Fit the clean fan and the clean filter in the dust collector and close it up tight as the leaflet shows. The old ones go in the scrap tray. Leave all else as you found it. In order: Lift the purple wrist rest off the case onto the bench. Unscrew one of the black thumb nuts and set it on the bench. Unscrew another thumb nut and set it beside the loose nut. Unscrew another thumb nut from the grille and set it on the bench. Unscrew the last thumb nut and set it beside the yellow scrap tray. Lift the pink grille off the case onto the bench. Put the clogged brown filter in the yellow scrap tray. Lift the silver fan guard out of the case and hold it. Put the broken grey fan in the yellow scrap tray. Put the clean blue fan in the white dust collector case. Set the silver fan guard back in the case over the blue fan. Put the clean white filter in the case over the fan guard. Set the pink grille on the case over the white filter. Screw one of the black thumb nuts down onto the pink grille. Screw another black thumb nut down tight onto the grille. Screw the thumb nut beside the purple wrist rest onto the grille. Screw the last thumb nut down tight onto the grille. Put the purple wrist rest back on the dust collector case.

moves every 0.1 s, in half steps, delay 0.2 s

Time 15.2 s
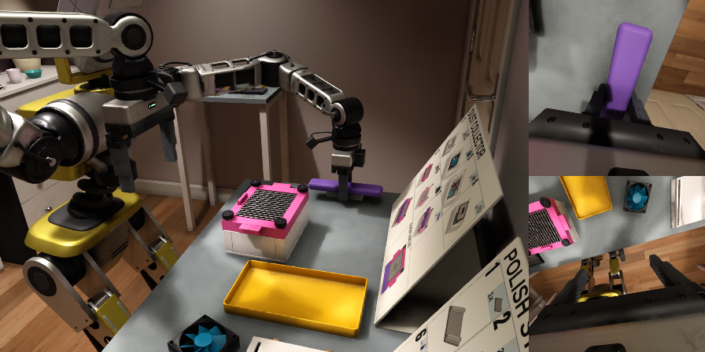C525 R448573418500600500463500407110e387513380 L543633504500600500536500593037e502563562

hold
L500504500
L500504500
L500504500
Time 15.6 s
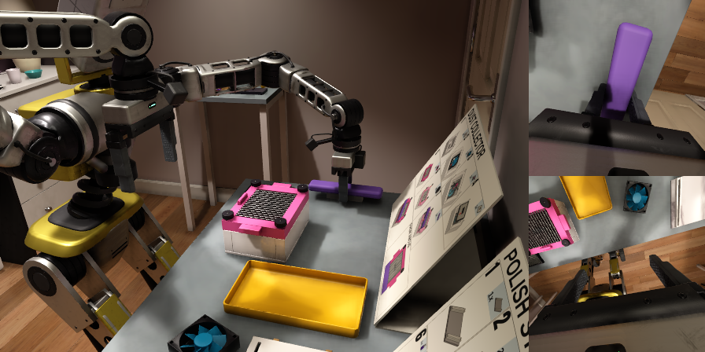C525 R448573418500600500463500407110e387513380 L543634504500600500536500593037e503564562

L500504500
L501506498
L500500500
hold
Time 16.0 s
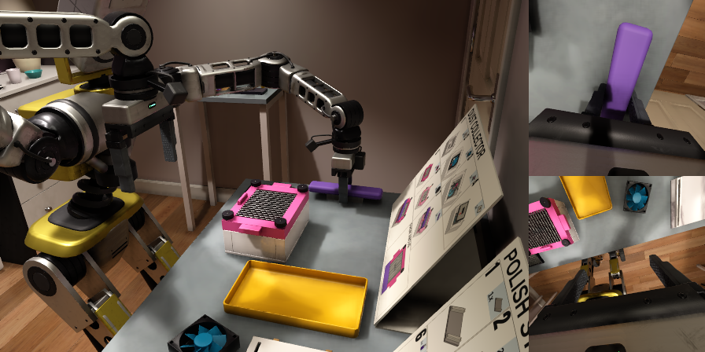C525 R448573418500600500463500407110e387513380 L543635504500600500536500593037e503564562

hold
hold
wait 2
L500500500500500500519
hold
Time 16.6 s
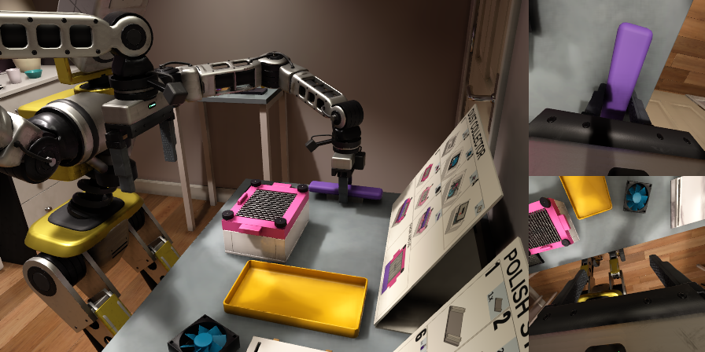C525 R448573418500600500463500407110e387513380 L543635504500600500536500593037e503564562

hold
hold
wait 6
L500490500
L502476501
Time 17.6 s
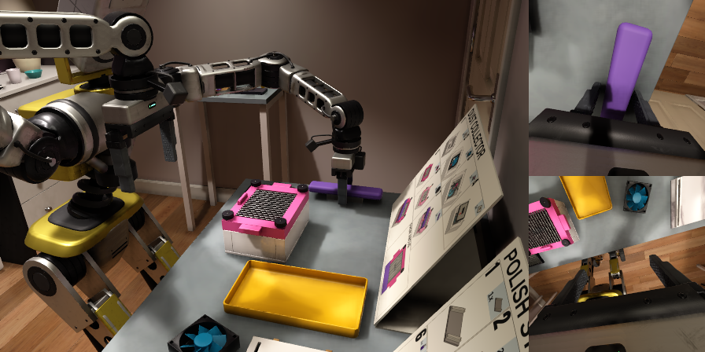C525 R448573418500600500463500407110e387513380 L543635504500600500536500593056e503564562

L502462501
L498452499
L498436496
L496426495500500500503
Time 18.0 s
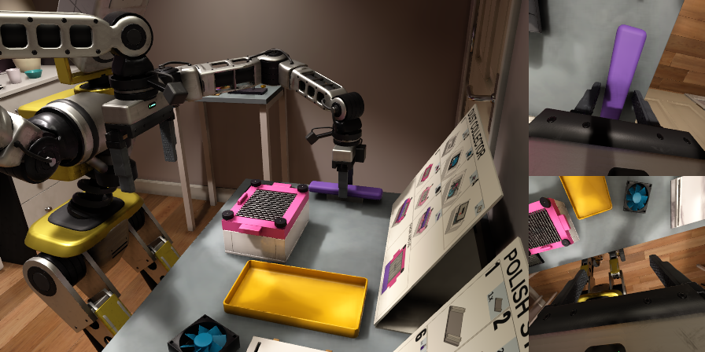C525 R448573418500600500463500407110e387513380 L543629504500600500536500593056e502562562

L488430489
L477442480502498501493
L461460464
L447474451500500500500
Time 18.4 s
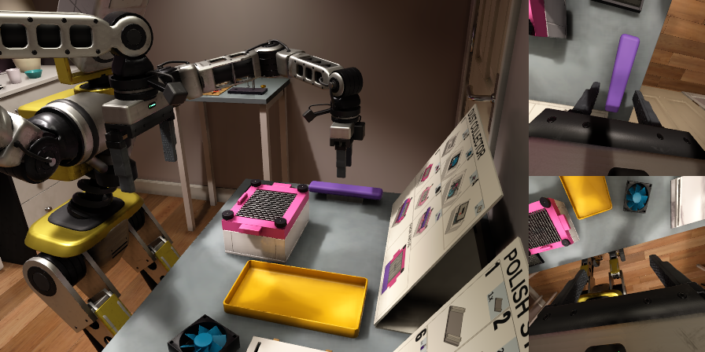C525 R448573418500600500463500407110e387513380 L541614502501600499536500593059e502557563

L441482446500500500494e506480478
L440484443
L442488444500500500497
L445492448500500500496
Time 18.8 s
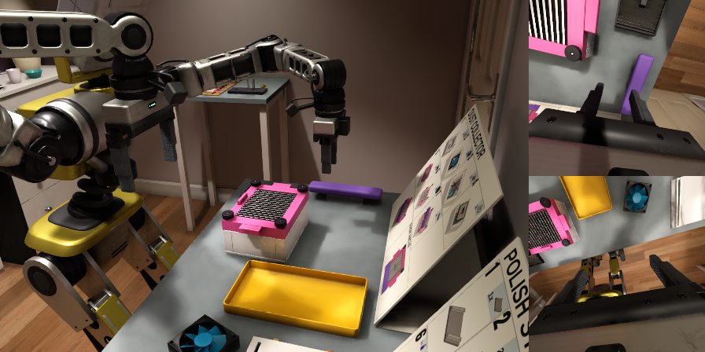C525 R448573418500600500463500407110e387512380 L530608492501600500535500594046e502553559

L451502456
L460514466
L469518473
L477514480
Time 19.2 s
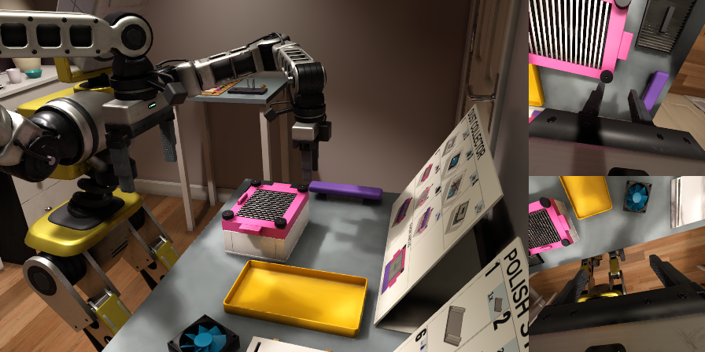C525 R448573418500600500463500407110e387512380 L518608481501600500535499594042e504551553

L487508490
hold
hold
hold
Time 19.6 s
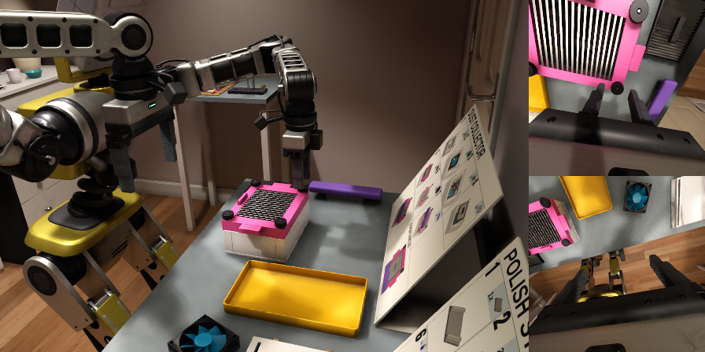C525 R448573418500600500463500407110e387512380 L514610478501600500535500594042e505552549

L500502500499500502503
L503504499
L503506499500502500493
L503508499
L502510501500500500496
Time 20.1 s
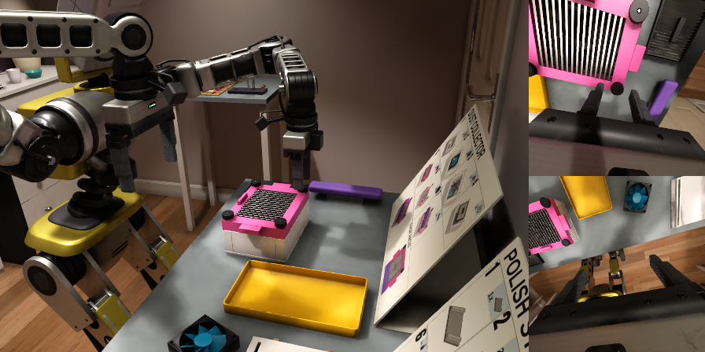C525 R448573418500600500463500407110e387512380 L514611478500600500535500594045e505552549

L502510501
L502512501
L500512500500502500500
L502512501
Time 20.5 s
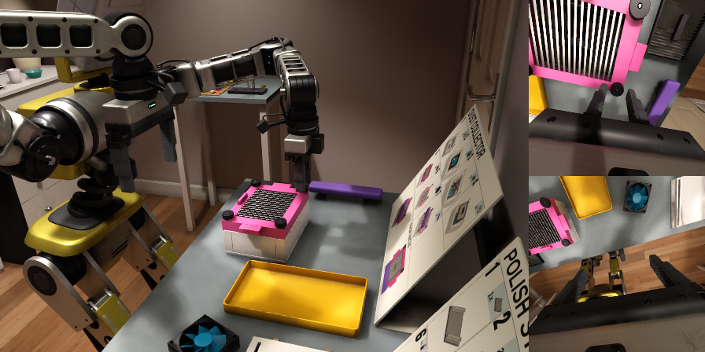C525 R448573418500600500463500407110e387512380 L515613478500600500536500593035e505553549

L503510499
L503506499
hold
L500502500
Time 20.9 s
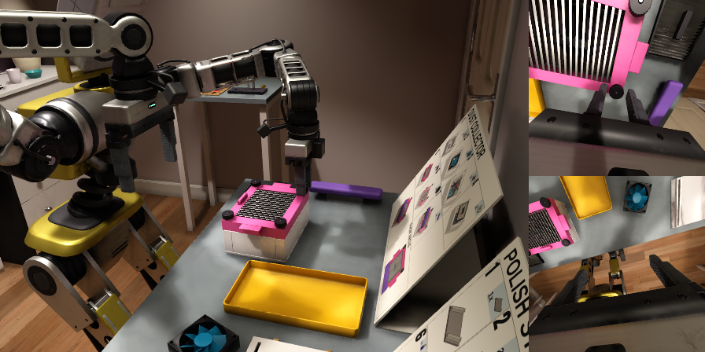C525 R448573418500600500463500407110e387512380 L515615478500600500536500593035e505554549

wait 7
L498500499
L498498499
L496496500
L496496500
L498498499500498500500
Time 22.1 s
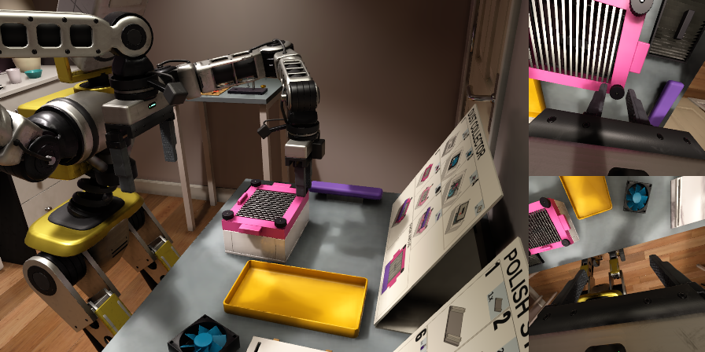C525 R448573418500600500463500407110e387512380 L515615478500600500536500593035e505554549

hold
hold
hold
L500500500500500500496
hold
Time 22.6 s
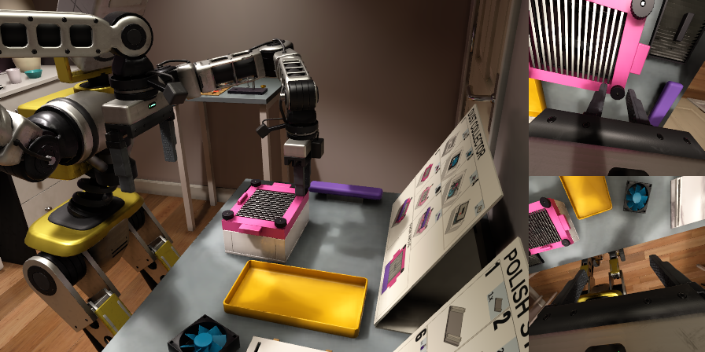C525 R448573418500600500463500407110e387512380 L514615478500600500536500593035e505554549

L500500500500500500496
hold
L500500500500500500496
hold
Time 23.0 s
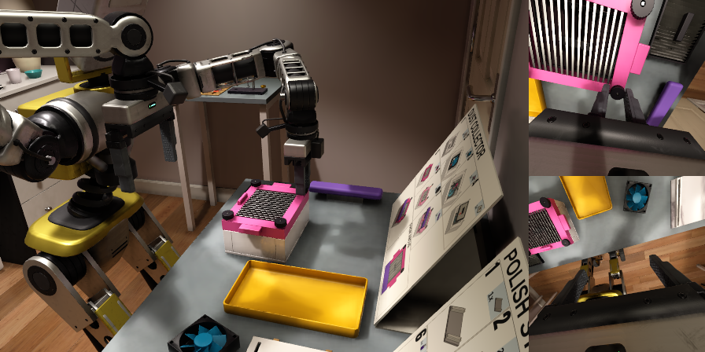C525 R448573418500600500463500407110e387512380 L514615478500600500536500593026e505554549

L500500500500500500496
hold
L500500500500500500496
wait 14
L500500500500494500500
L500500500500482500500
L498500499500472500500
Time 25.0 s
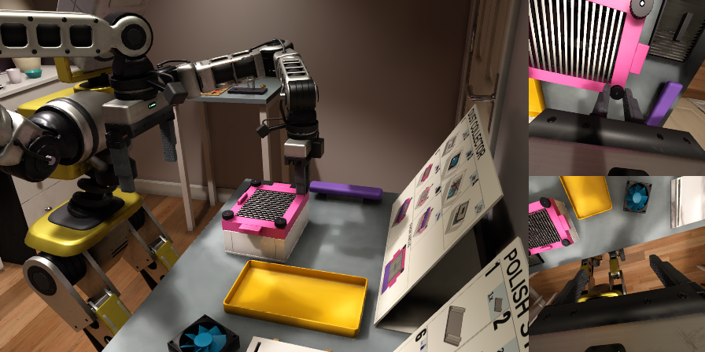C525 R448573418500600500463500407110e387512380 L514615478500600500535500594023e505554549

L498500499500468500500
L498500499500468500500
L500500500500470500500
L500500500500470500500
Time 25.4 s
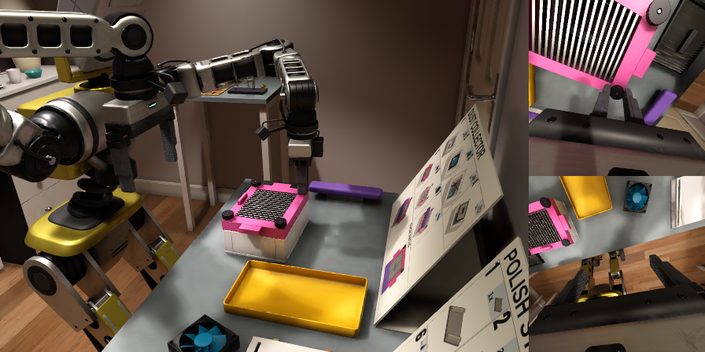C525 R449573418500600500463500407110e387512380 L514615478500600500515500599023e505554549

L500500500500470500500
L500500500500470500500
L501500498500470500500
L501500498500468500500
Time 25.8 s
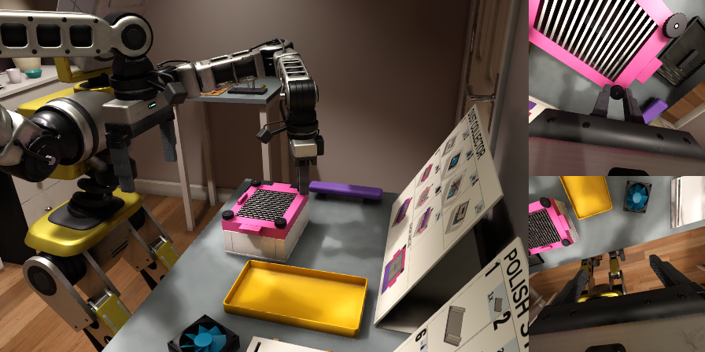C525 R448573418500600500463500407110e387512380 L514615478500600500493500600023e505554549

L500500500500468500500
L500500500500470500500
L500500500500470500500
L500500500500470500500
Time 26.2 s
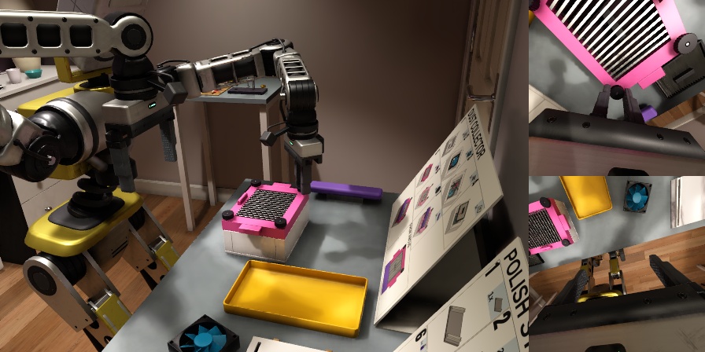C525 R448573418500600500463500407110e387512380 L514615478500600500469500595023e505554549

L500500500500470500500
L500500500500470500500
L500500500500470500500
L500500500500476500500
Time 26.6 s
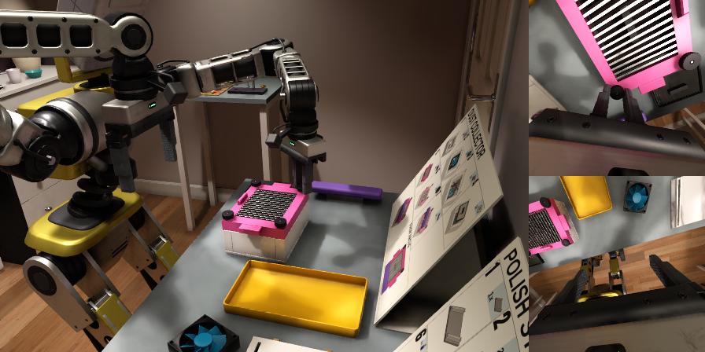C525 R448573418500600500463500407110e387512380 L514615478500600500448500586023e505553549

hold
hold
hold
L500500500500484500500
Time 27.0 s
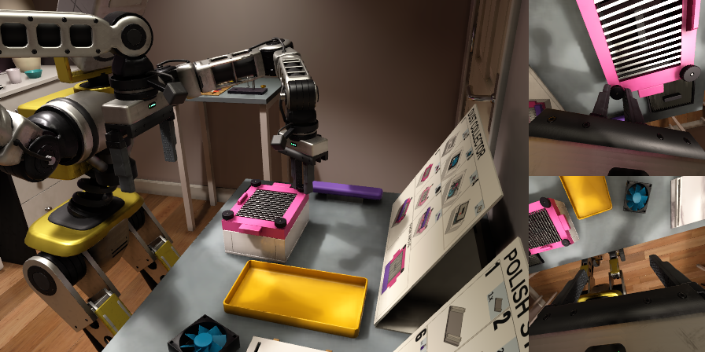C525 R448573418500600500463500407110e387512380 L514615478500600500437500578023e505553549

L498500499500454500500
L498500499500434500500
L498500499500430500500
L500500500500430500500
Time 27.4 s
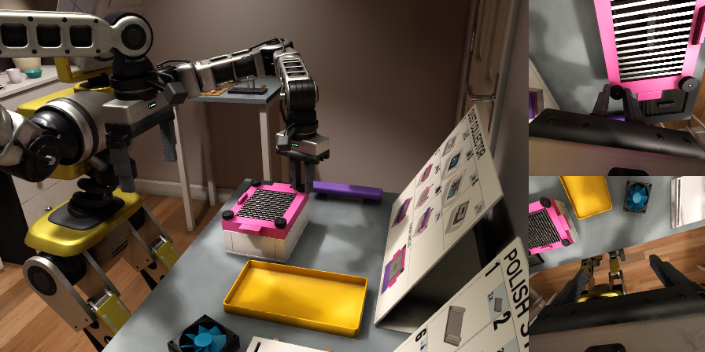C525 R448573418500600500463500407110e387512380 L514615478500600500421500562023e505553549

L500500500500428500500
L500500500500428500500
L498500499500428500500
L498500499500428500500
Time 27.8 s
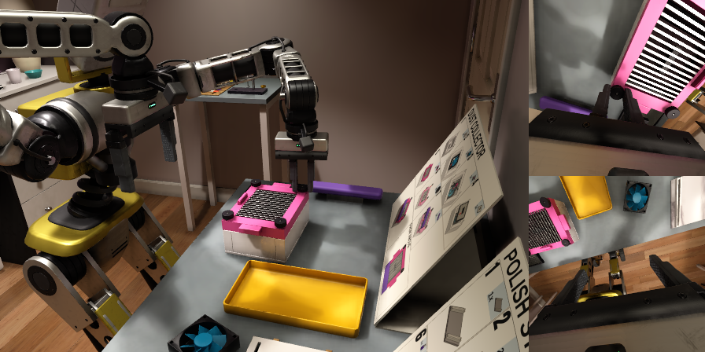C525 R448573418500600500463500407110e387512380 L514615478500600500401500513023e505553549

L498500499500428500500
L498500499500428500500
L500500500500428500500
L500500500500428500500
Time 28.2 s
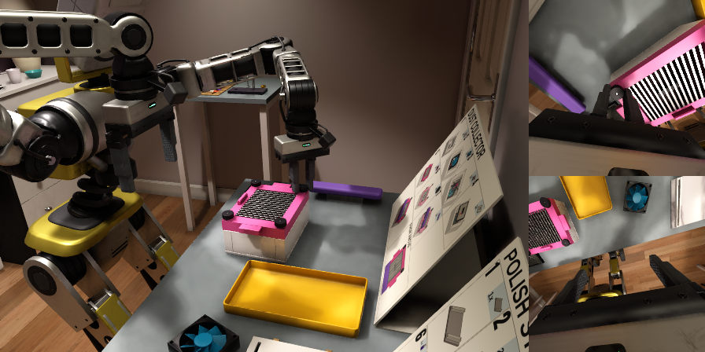C525 R448573418500600500463500407110e387512380 L514615478500600500409500460023e505552549

L501500498500428500500
L501500498500428500500
L501500498500428500500
L500500500500428500500
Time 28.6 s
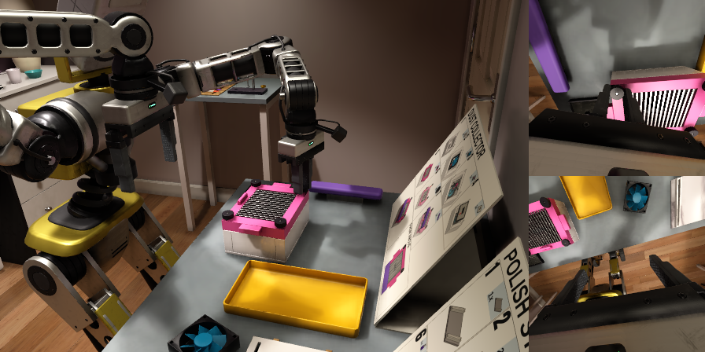C525 R448573418500600500463500407110e387512380 L514615478500600500443500418023e505552549

L500500500500428500500
L500500500500428500500
L500500500500428500500
L500500500500428500500
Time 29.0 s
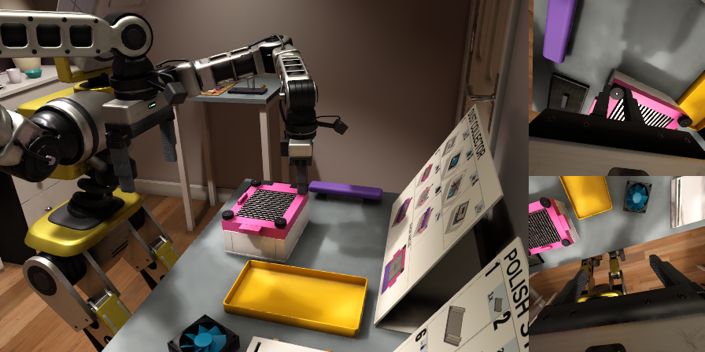C525 R448573418500600500463500407110e387512380 L514615478500600500493500400023e505551549

L500500500500428500500
L500500500500428500500
L500500500500428500500
L500500500502428501500
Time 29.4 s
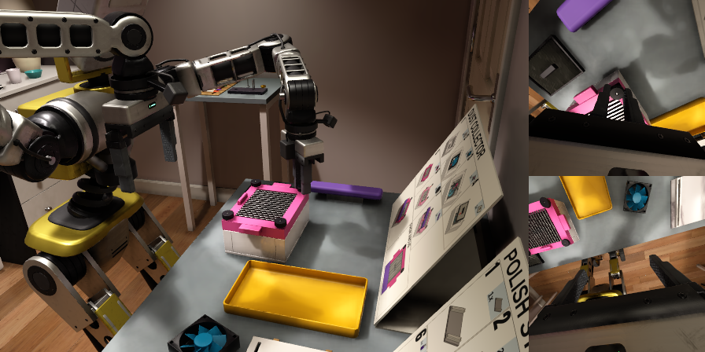C525 R448573418500600500463500407110e387512380 L514615478500600500546500411023e505551549

L500500500502428501500
L500500500500428500500
L500500500500446500500
L500500500500474500500
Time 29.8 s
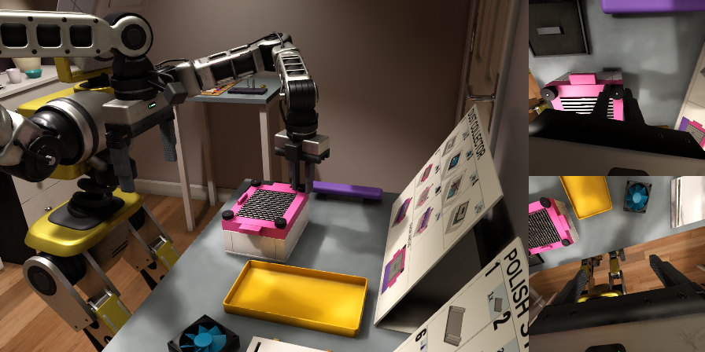C525 R448573418500600500463500407110e387512380 L514615478500600500585500448023e505550549

hold
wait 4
L500498500
hold
L500496500
